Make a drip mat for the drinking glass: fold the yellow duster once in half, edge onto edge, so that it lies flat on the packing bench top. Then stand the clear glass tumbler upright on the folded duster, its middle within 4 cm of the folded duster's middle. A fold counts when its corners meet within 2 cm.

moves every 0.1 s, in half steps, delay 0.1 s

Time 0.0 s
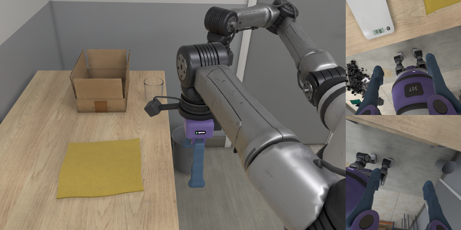C534 R535616456500600500494500600100e594571510 L513607364500600500494500600100e542561289

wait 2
R498500504500502500500
R496502509497504501500
R491502516495506502500e510514506
R489504521493508501500e513514505
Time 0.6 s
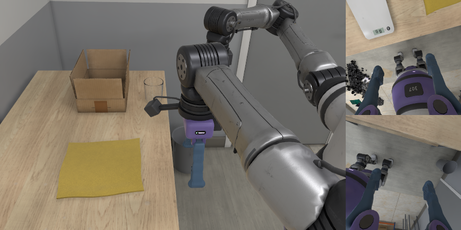C534 R535616457500600499496501600100e594572510 L513607364500600500494500600100e542561289

R488506525493510501500e514520508
R483508530490512503500e517530511
R482512534488514502500e515534511
R481518535488514502500e513540510
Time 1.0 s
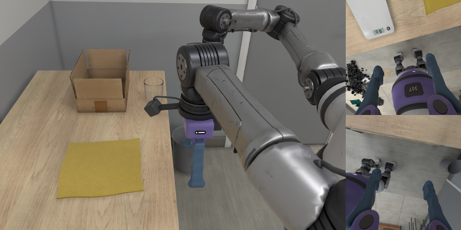C534 R531618463498600492505509600100e597577512 L513607364500600500494500600100e542561289

R477522536486514503500e513546510
R476528533484512502500e508550507
R473536530485512500500e500554506
R470542525485510500500e490556504
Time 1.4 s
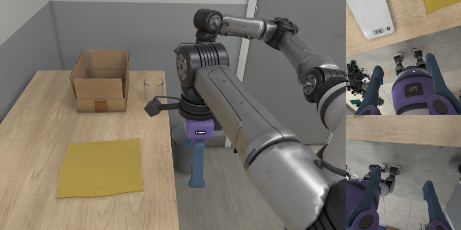C534 R526623471495598480514520597100e600588514 L513607364500600500494500600100e542561289

R467546517485508500500e487558501
R462550508486506498500e476556496
R457550500486502498500e463552491
R453552487488498497500e460554488
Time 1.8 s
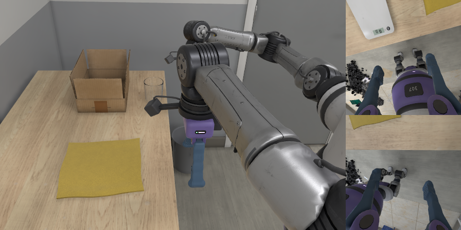C534 R518634474495595469520532593100e596600514 L513607364500600500494500600100e542561289

R452554476491496496500e449544483
R448550468494494498500e444536479
R446544463496490498500e439530475
R447540456501488498500e432516472
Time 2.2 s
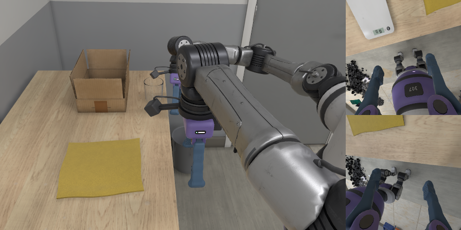C534 R507645468499593462517537591100e585611510 L513607364500600500494500600100e542561289

R445532454504486500500e432508470
R445524454508486501500e431498467
R448518457512486503500e434490466
R449510460514486502500e437486463
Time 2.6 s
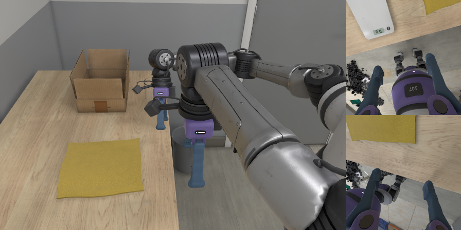C534 R495652458504594466507534594100e570613503 L513607364500600500494500600100e542561289

R452504465516486502500e443474466
R455498473517486505500e446466467
R456492480519488506500e455466468
R461488484519490506500e457470467
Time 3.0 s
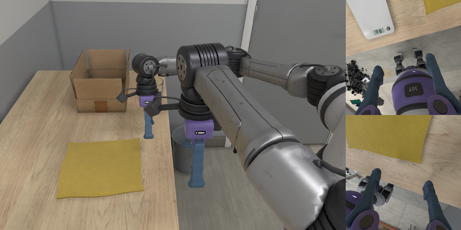C534 R485652451505598479496521598100e556608495 L513607364500600500494500600100e542561289

R465484490519492506500e465470470
R468482493517492507500e471468475
R474482496515494506500e478466480
R478486500513496505500e485474485
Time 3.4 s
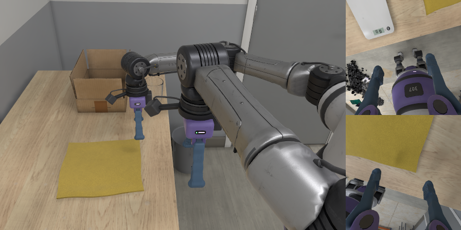C534 R477649449502600493489508599100e548601489 L513607364500600500494500600100e542561289

R482486501509496504500e485480485
R489490500507498503500
R494494500
hold
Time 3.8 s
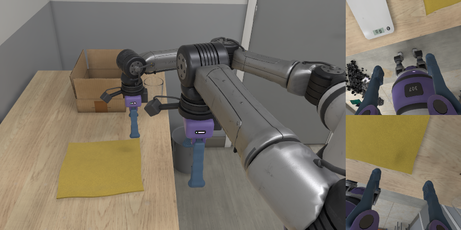C534 R474646449500600500487500599100e545596486 L513607364500600500494500600100e542561289

hold
R499504502500500500460 L502500496
R500518511501500498460 L514500477
R501536520501500498460 L525500456
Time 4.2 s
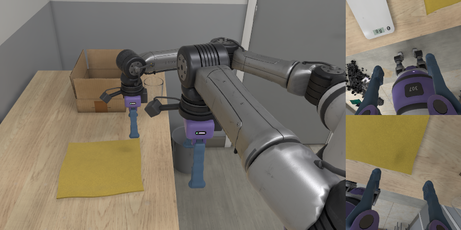C534 R473647450500600500487500599099e545596485 L514607363500600500494500600100e542561289

R500552522500500500460 L533500440
R499560517500500500478 L538500433
R502552512 L537500437
R500536504 L530500448
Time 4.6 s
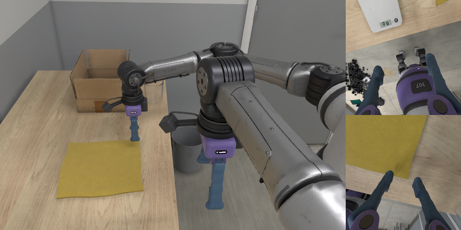C534 R473658454501600500487500599046e546601486 L521607350499600500494500600100e546562276

R500518500 L518500471
R500506500
L500500500
hold
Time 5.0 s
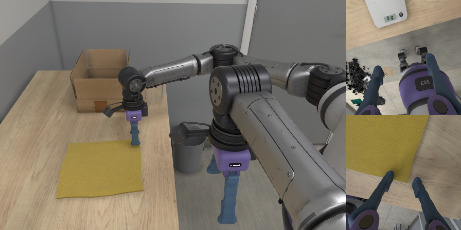C534 R473662454501600500486500599046e546603486 L525607344500600500494500600100e548562268

hold
R500504500
R500510500
R500512500
R500512500
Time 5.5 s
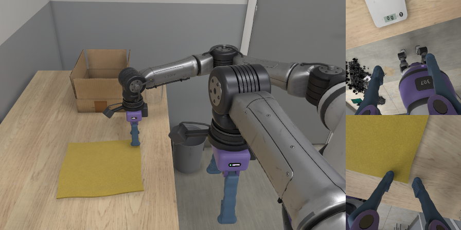C534 R474663454501600500487500599046e546603486 L525607344500600500494500600100e548562268

R500510500
R500512500
R500500500
hold
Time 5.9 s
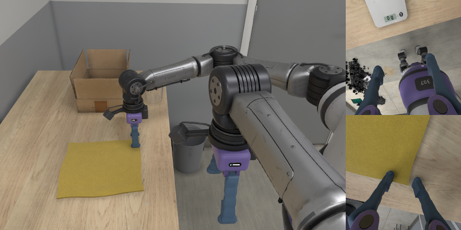C534 R474664454500600500486500599046e546604486 L525607344500600500494500600100e548562269

hold
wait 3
R500506500
R500508500500500500489
R500508496
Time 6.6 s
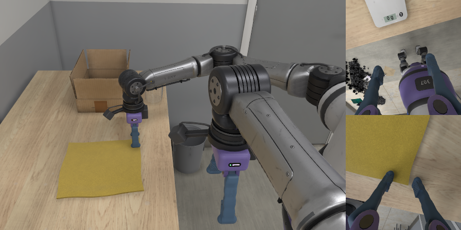C534 R474664454501600500487500599046e546604486 L525607344500600500494500600100e548562269

R500510489502500501478
R502510490
R502508490501500498490
R503510488
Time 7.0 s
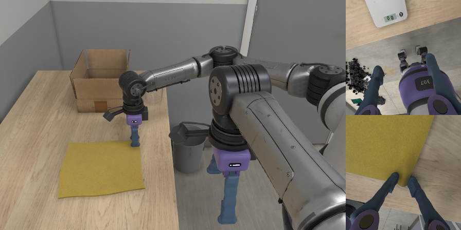C534 R474665452500600500487500599023e546604486 L525607344500600500494500600100e548562269

R502508490502500501493
R502508490500498500494
R502508494501500498495
R502506494
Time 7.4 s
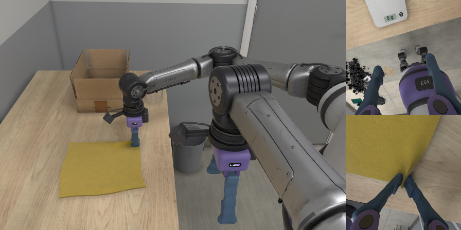C534 R474665450500600500486500599005e546604485 L525607344500600500494500600100e548562269

hold
hold
hold
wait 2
R495480496504504500500
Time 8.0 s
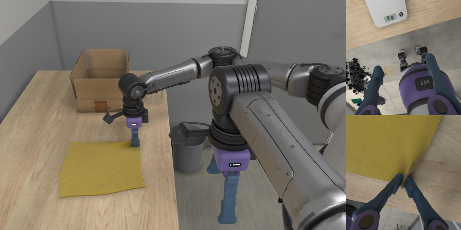C534 R474665450500600500487500599004e545604485 L525607344500600500494500600100e548562268

R489458491508508501500
R476450473514514502500
R468460457522518500500
R465476438523516501500
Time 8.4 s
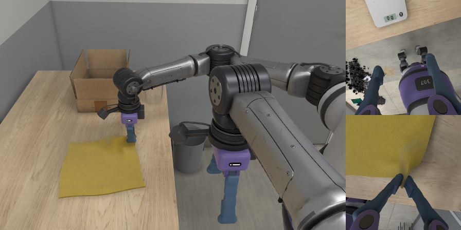C534 R470657446500600508495492600003e542601481 L525607344500600500494500600100e548562268

R467492422521514502500
R473500418522514500500
R479502420522518498500
R484512429524520499500
